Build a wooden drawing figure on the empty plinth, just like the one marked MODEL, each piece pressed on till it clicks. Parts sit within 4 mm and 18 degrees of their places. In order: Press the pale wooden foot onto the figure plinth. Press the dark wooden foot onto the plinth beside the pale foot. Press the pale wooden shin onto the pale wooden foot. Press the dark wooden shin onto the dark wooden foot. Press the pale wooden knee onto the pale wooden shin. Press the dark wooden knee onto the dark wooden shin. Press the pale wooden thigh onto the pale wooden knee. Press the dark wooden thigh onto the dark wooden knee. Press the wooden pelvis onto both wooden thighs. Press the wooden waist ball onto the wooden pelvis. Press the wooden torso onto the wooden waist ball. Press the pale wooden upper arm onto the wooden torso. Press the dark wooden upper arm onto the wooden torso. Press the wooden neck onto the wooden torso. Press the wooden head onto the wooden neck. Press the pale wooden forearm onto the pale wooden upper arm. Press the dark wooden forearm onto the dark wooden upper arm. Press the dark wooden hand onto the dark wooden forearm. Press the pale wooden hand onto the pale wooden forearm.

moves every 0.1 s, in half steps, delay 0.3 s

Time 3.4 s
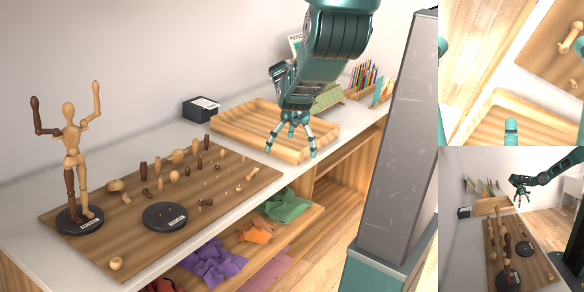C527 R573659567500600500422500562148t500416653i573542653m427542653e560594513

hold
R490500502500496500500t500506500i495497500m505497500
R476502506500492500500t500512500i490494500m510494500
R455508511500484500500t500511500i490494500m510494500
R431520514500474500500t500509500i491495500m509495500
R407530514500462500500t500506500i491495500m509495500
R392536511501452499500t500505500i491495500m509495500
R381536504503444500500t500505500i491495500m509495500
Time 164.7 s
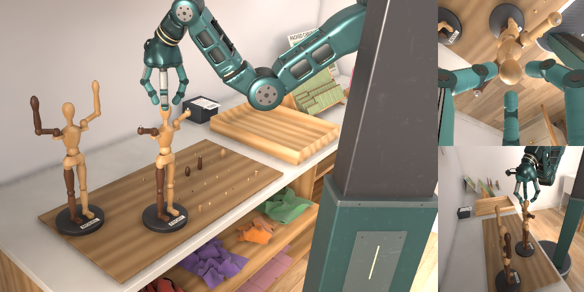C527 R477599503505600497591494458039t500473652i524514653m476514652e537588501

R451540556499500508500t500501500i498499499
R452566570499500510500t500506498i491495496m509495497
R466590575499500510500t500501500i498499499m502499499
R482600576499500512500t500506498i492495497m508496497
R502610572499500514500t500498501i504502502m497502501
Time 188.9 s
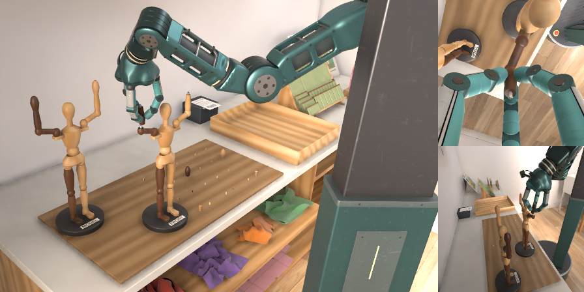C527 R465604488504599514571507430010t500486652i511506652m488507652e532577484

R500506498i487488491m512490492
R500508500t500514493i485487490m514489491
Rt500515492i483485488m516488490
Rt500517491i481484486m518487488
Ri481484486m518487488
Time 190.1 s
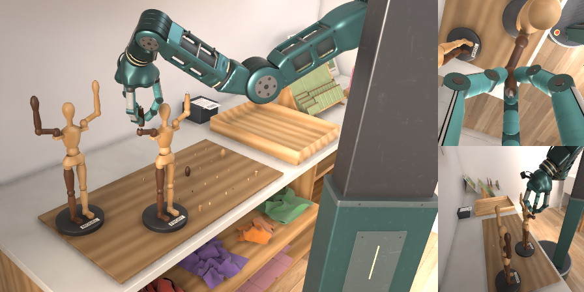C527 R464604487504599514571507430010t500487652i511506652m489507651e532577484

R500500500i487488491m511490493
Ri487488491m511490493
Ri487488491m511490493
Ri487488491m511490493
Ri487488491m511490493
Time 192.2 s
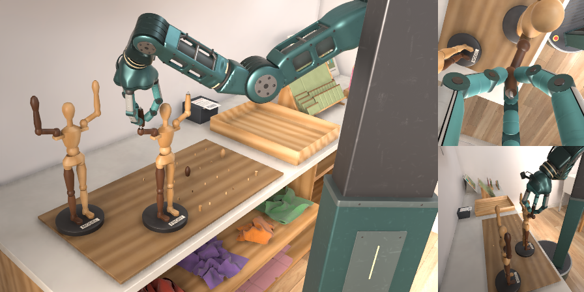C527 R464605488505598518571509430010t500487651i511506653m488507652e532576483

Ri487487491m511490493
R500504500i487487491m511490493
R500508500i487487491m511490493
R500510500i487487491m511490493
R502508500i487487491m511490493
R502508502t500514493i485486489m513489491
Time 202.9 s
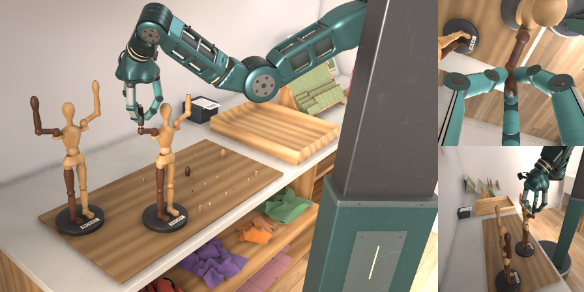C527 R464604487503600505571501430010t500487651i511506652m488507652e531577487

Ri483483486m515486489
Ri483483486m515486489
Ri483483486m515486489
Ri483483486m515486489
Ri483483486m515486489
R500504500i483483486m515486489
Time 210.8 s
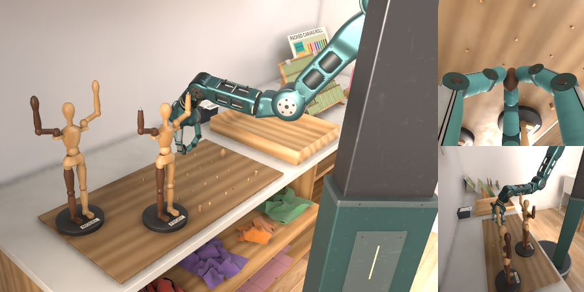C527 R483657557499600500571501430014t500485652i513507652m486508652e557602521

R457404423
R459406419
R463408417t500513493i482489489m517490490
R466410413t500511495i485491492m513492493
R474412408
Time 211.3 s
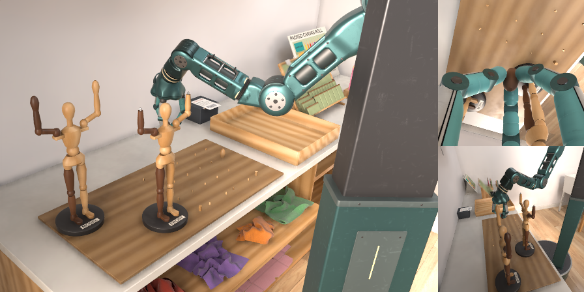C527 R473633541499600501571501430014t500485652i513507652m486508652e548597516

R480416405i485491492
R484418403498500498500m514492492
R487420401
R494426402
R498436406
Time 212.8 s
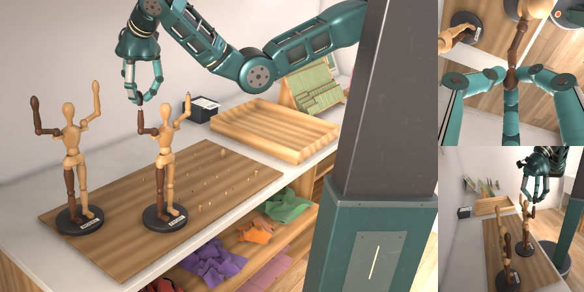C527 R463592487500600500571500430014t500485652i513507652m486508652e528573487

R504506504500500504500
R500506502
R498506498
R498506496t500512494i486491491m513492492
R500506496i486490491m513492492
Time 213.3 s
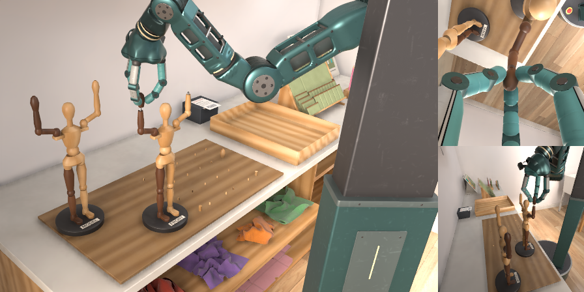C527 R465593488491600499571505430014t500485652i513507652m486508652e532578488

R500504498i486490491
R500504500i486491492
Ri486490492
Ri486490492
Ri486490492
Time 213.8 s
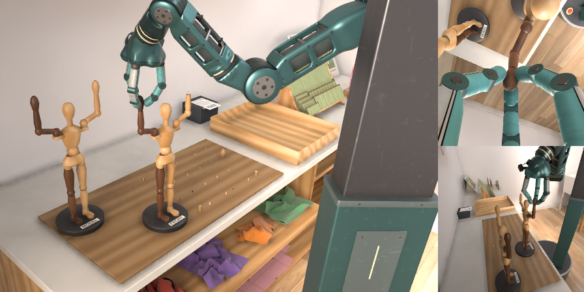C527 R464594487491600499571505430014t500485652i513507652m486508652e532579488

Ri486490492
R502500500i486490492m513492493
R502504502i486490492m513492493
R502508502i486490492m513492493
R500508502i486490491
R500510502t500513493i484489490m515490491
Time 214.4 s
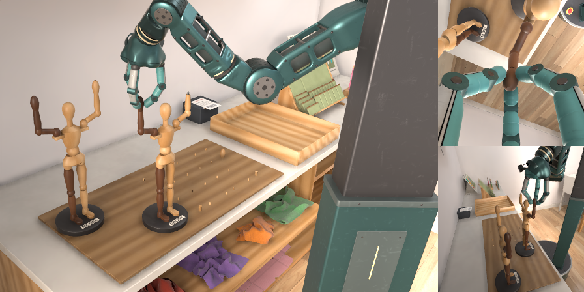C527 R464595487491600499571505430014t500485652i513507652m486508652e532579488

R500510502t500515492i482488488m517489489
Rt500517491i481487487m519488488
Ri481487487m519488488
Rt500516491i481487487m519488488
Rt500512494i485490491m515491492
R502504502t500504498i495496497m505497497
R502500502t500499500i501500500m499500500
R500500502t500499500
Rt500498500i501501500m499501500
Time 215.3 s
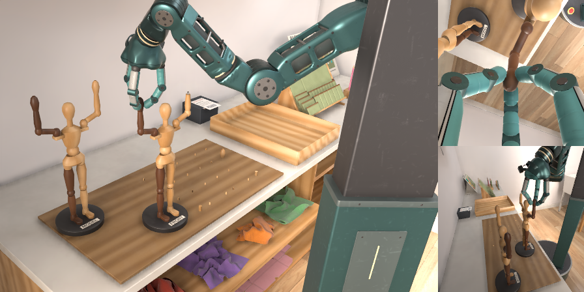C527 R464596487491600499571506430014t500485652i513507652m486508652e533579488

Rt500498500i502501500m498501500
R502496500t500495500i506503500m495503500
R502476500t500495500
R500454502
R501448508500502502500
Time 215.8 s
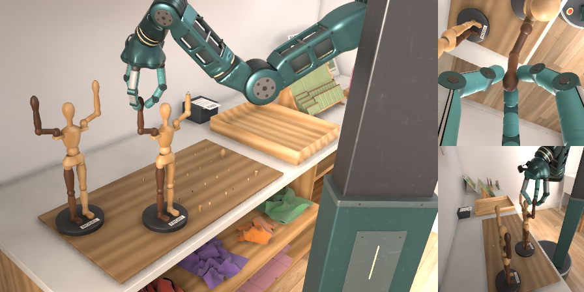C527 R464596487491600499571505430019t500482652i515509652m484509652e532579488

R506458522
R512478543502502502500
R520498565504504502500
R528520586504506502500
R535536601504506504500
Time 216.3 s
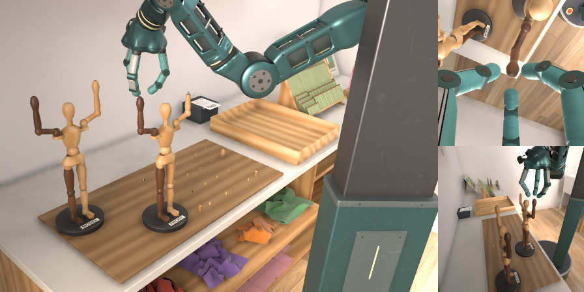C527 R465586489491600499570506429030t500477652i520512652m480512652e529575488

R540548609506506503500
R542554609508508503500
R543558607508508503500
R545558604508508505500
R547558604508510505500
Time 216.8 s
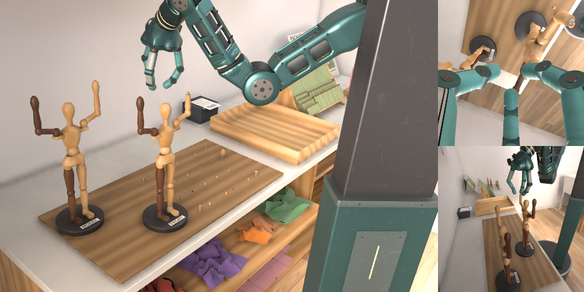C527 R472592512488599504567511426030t500477652i520512652m480512652e535585500

R549558604508510505500
R553556602510510505500
R555558600510510505500
R555560600510510503500
R555560598510510503500
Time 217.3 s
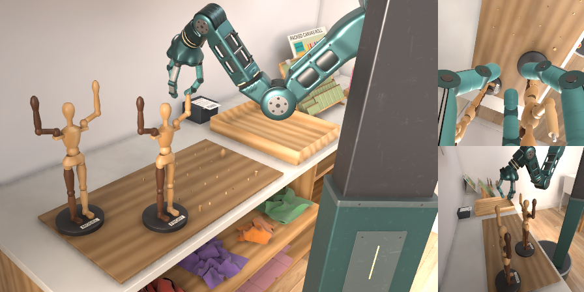C527 R484607540484598512560519422030t500477652i520512652m480512652e551600513

R556562595510510503500
R556566593510510503500
R556572589508510503500
R554578588508508503500
R551584582508508503500
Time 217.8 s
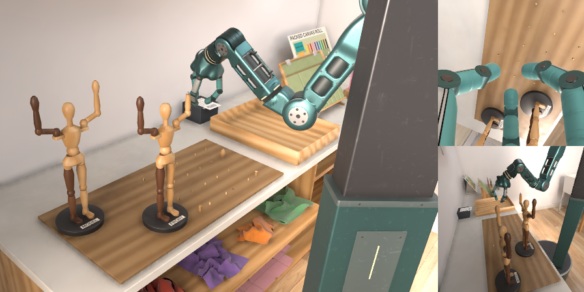C527 R498623567482596522552528419030t500477652i520512652m480512652e569609519

R549592574510508503500
R544600564510508503500
R537608555508508501500
R526608540506508501500
R516602527506506501500
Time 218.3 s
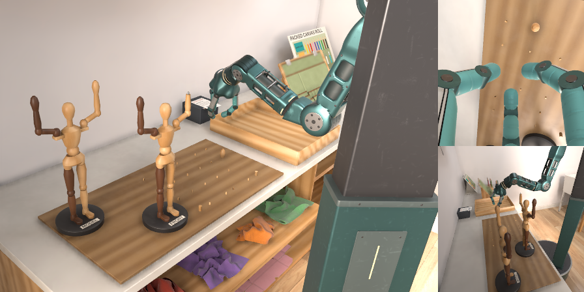C527 R512644590482594530545535418030t500477652i520512652m480512652e582613519

R507582513506504501500
R503560506
R500532500
R500510500
hold
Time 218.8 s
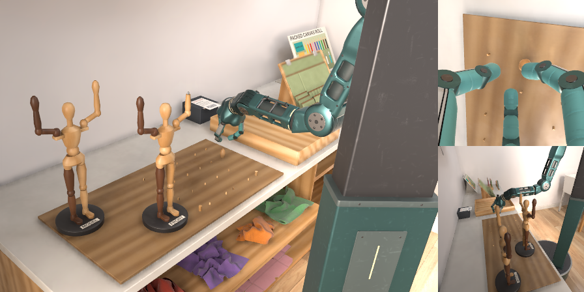C527 R519671600483592536539539417030t500477652i520512652m480512652e584613520

hold
R498524500
R498546500
R500552498
R500542498t500502500i498499500m501499500
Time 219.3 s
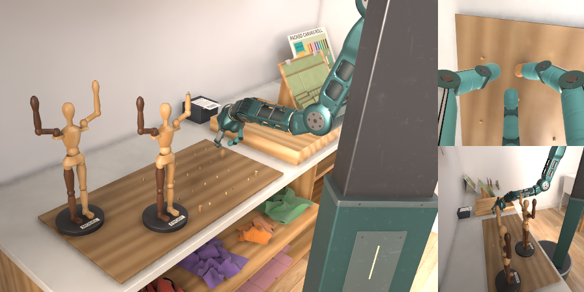C527 R519675600483592536539540417030t500477652i520512652m480512652e583613521

R500526498t500504500i496498500m503498500
R500512500
Rt500504500i496498500m503498500
Rt500504500i496498500m503498500
Rt500504500i496498500m503498500
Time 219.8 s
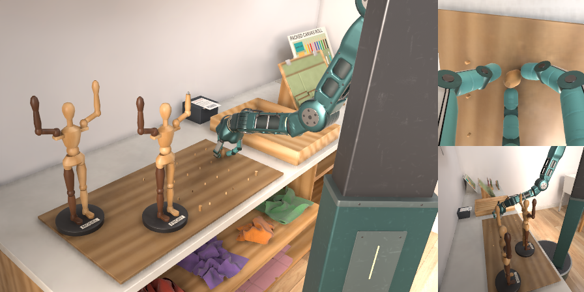C527 R519685600483592536539540417027t500479652i519511652m481511652e580611524

Rt500504500i496497500m504498500
Rt500499500i499499499m501500500
R500496500t500506497i491495495m508495496
R500478500t500512493i483490489m516491490
R500456500t500517491i479488486m521488486
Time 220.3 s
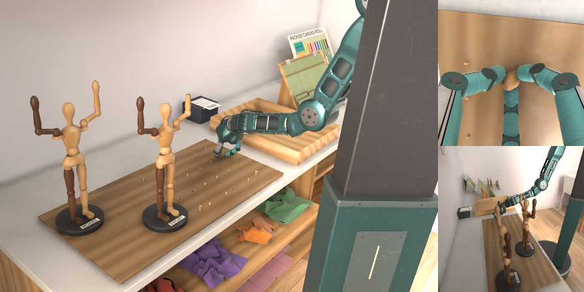C527 R519686600483592536539540417017t500484653i514508653m484509653e580611524

R497426494t500515492m520488487
R497404486
R491388471500498500500i480489488m519489488
R484382459
R479384446498496498500
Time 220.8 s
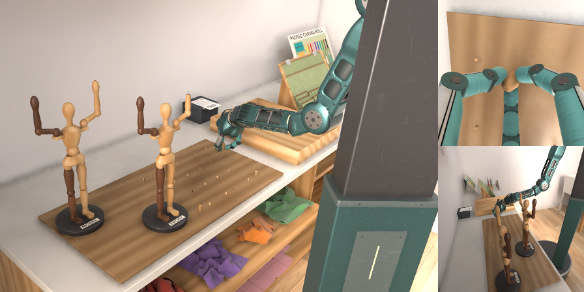C527 R518674599483591537539541417014t500486651i513507651m486508651e584613520

R476388436
R474396426498498498500
R471400420498498498500
R468404414498498498500
R468408410498498498500
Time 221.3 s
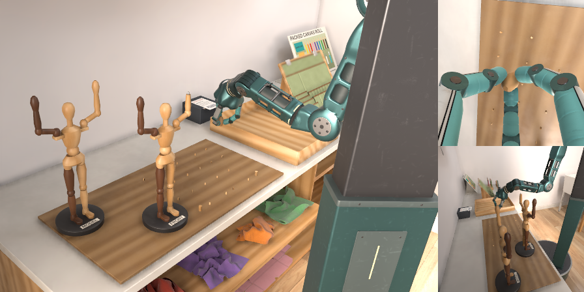C527 R515646587482592536541540418014t500486651i512507651m486508651e585614515

R466412407496498498500
R464414405496498498500
R464416405498498498500
R463418403498498498500
R461418401498498498500
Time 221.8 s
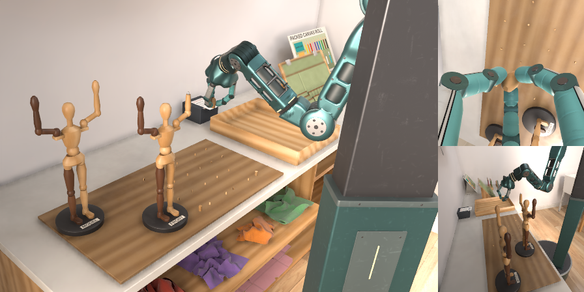C527 R507621564482592534543538418014t500486651i512507651m486508651e577612513

R461420401498498498500
R463426403
R466436407498500498500
R471454420
R479472438498500500500
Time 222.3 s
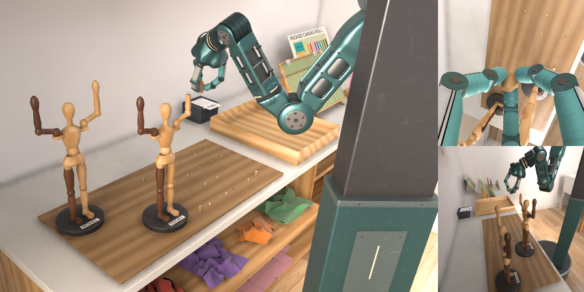C527 R496598536482593532546537419014t500486651i512507651m486508651e554602503

R487496461498498500500
R492512483
R497514494
hold
R500500500
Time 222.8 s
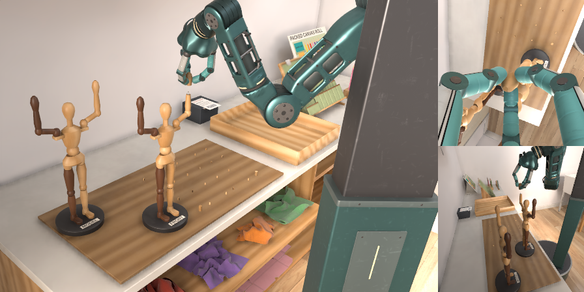C527 R490591519482593531547536419014t500486651i512507651m486508651e547597495

hold
R502500500498500502500
R504504504495500506500
R508508505491500511500m519488488
R506508503
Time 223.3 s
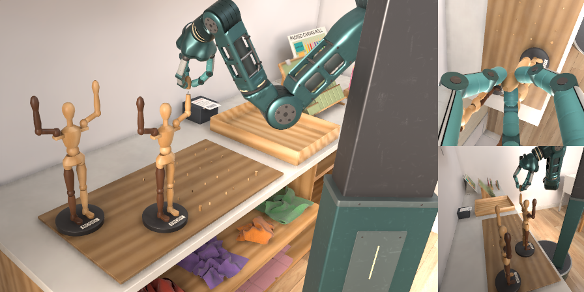C527 R490592519482594530547535419014t500486651i512507651m486508651e548597495

R502508502
R498506498
R496506498m519488488
R498506498m519488488
R500506500m519487488
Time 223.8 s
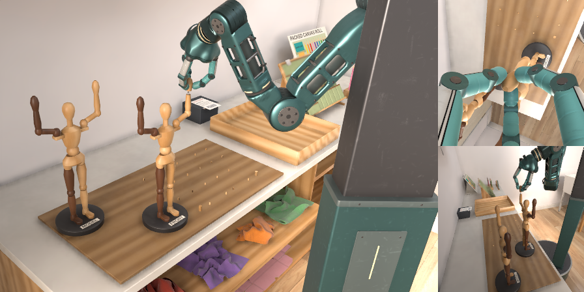C527 R491593519477594526545534418014t500486651i512507651m486508651e550599496

Rm519487488
Rm519487488
Rm519487488
Rm519487488
Ri481490489m519487488
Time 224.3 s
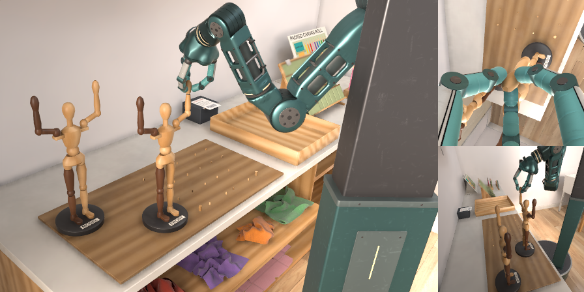C527 R491595519477594526545534418014t500486651i512507651m486508651e551600496

R500504500m519487488
R500508500m519487487
R500510500m519487487
R500508500m519487487
Rm519487488
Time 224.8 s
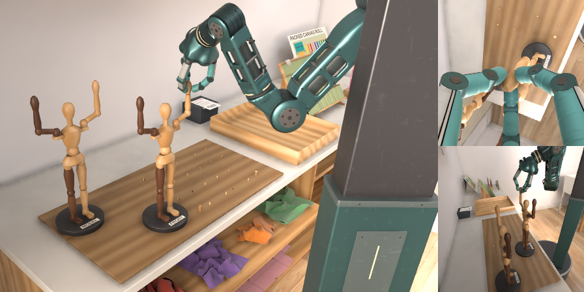C527 R491595519477594526545534418014t500486651i512507652m486508651e551600496

Rm519487488
Rm519487488
Rm519487488
Rt500511495i486492492m514490492
R500500500t500504499i495497498m505496498
R498496500t500499500i501500500m499500500
Rt500499500
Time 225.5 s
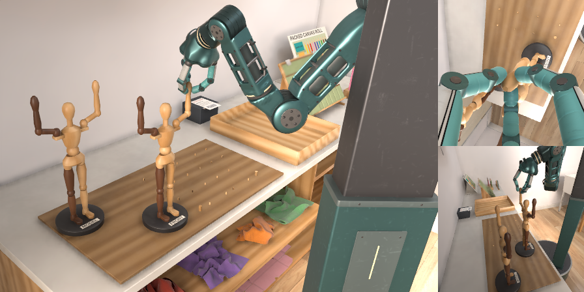C527 R491596519477594527545534418014t500485651i512507652m486508651e552600496

Rt500498499i501501499m499501499
Rt500498499i502501499m499501499
R502494500t500494500i507504500m495503500
R502474500t500493501i508505501m494504501
R500454500m495503501
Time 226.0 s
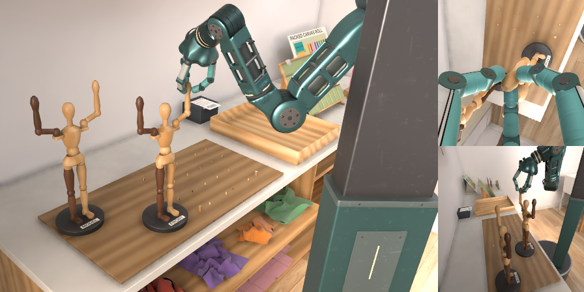C527 R490596519477594526546534418019t500483651i514508652m484509651e551600496

R501450506500504500500t500497501m498501501
R504452518500506500500t500496500i503502500m498501500
R508458547500512500500t500491500i507504500m493504500
R513466579500520500500t500486500i511506500m488507500
R515484609500528500500t500483500i514508500m485509500
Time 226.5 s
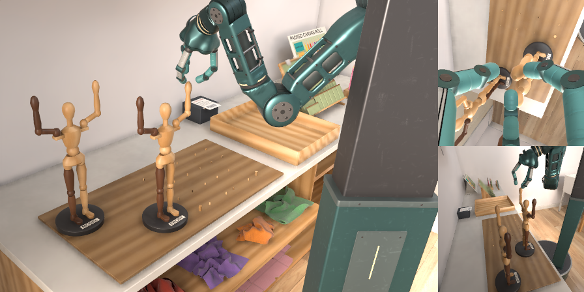C527 R491587520478594527544534417034t500475652i522513652m478513652e546596496

R515502623500532500500t500483500i516509500m484509500
R512516617500530500500
R511524601500524500500
R508526572502516500500
R506524544502510502500
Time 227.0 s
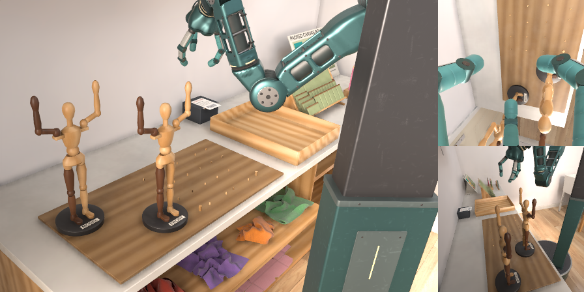C527 R495583548485594531523534409078t500452652i541524653m459524652e541591511

R504516520
hold
hold
hold
R500500500500502500500
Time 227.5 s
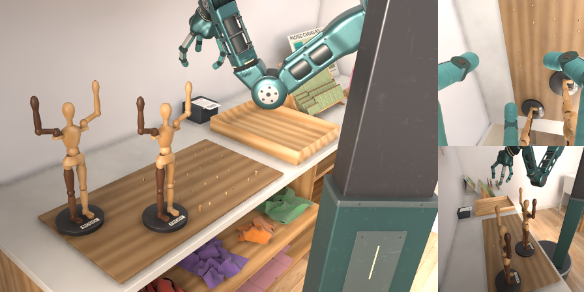C527 R496588559487594532515534407083t500450652i543525652m457525652e544593516

hold
hold
hold
hold
hold
hold
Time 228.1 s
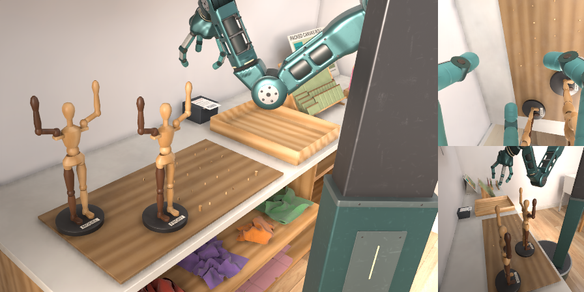C527 R496588559487594532514534407083t500450652i543525652m457525652e544593516

hold
hold
hold
hold
hold
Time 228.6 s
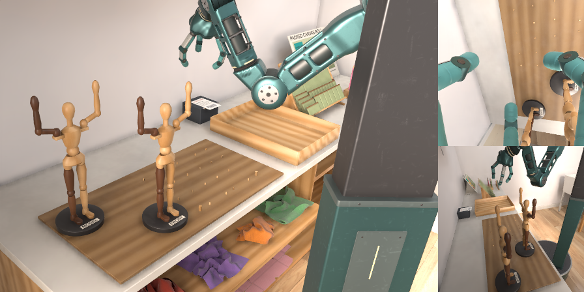C527 R496588559487594532514534407083t500450652i543525652m457525652e544593516

done
